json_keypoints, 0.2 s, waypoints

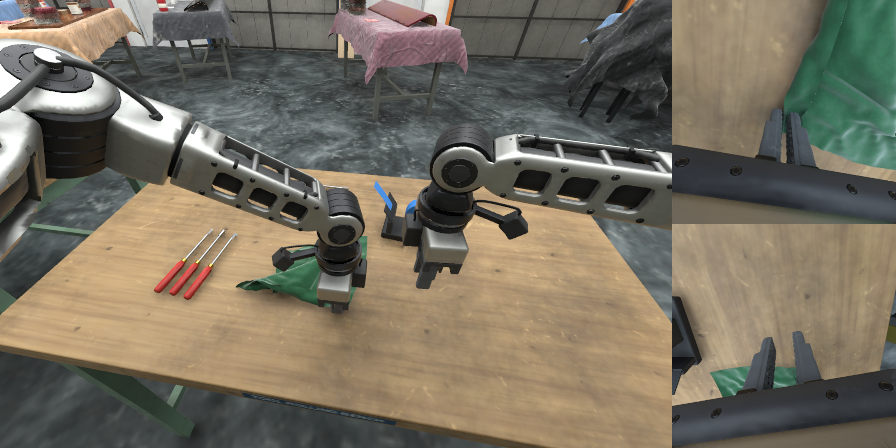R 411 -122 953, 0 0 -100, -100 4 0, 21. L 405 14 865, 0 0 -100, 100 -9 0, 7. Base. Camera 123 4 1323, 73 3 -68, 5 -100 0
{"right": {"points": [410.8, -122.6, 1073.0, 431.0, -123.2, 953.0, 390.1, -121.4, 953.0]}, "left": {"points": [405.4, 13.6, 984.9, 418.8, 12.6, 864.9, 391.6, 15.1, 864.9]}, "base": [0.0, 0.0, 0.000]}

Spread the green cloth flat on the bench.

{"right": {"points": [410.7, -122.5, 1073.1, 431.0, -123.1, 953.1, 390.0, -121.3, 953.2]}, "left": {"points": [405.3, 14.7, 985.9, 422.3, 12.4, 865.9, 388.1, 15.6, 865.9]}, "base": [-0.1, 0.1, 0.000]}
